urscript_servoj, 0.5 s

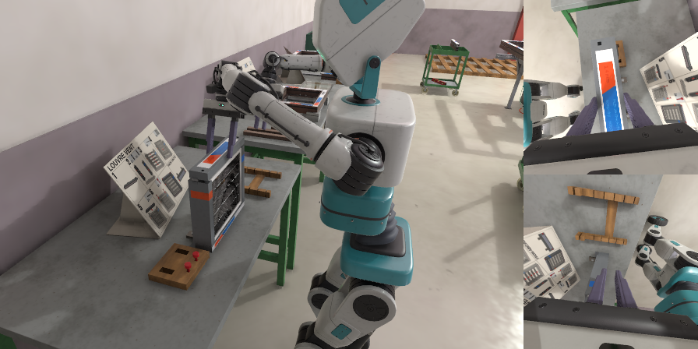R joints 128 68 -122 96 -50 80 -67, 441 -294 281, 1 48 -88, -100 1 0, 20. L joints 115 -9 -108 58 113 -104 -29, 484 6 287, 0 35 -94, 100 0 0, 60. Torso joints 354. Base. Camera 47 966 772, 26 -84 -47, -95 -30 2
servoj([2.2369, 1.1940, -2.1296, 1.6822, -0.8801, 1.4046, -1.1648]) # right
rq_move(215) # right
servoj([2.0062, -0.1614, -1.8881, 1.0070, 1.9717, -1.8144, -0.5104]) # left
rq_move(136) # left
set_torso([0.354])
set_base([0.000, 0.000, 0.0000])

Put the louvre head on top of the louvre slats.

servoj([2.2376, 1.1946, -2.1295, 1.6835, -0.8804, 1.4046, -1.1639]) # right
servoj([1.9947, -0.1585, -1.8904, 1.0177, 1.9655, -1.8056, -0.4994]) # left
rq_move(155) # left
set_base([0.000, 0.000, -0.0002])
